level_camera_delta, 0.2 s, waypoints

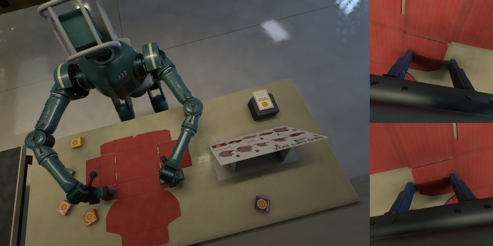R -499 948 0, 5 100 1, 98 -5 19, 71. L -148 947 70, -5 100 -1, 98 6 21, 72. Base. Camera 962, -9 93 37, 100 10 0

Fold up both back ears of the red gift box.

R514506501501499498499 L483504494500501502498 B500500500
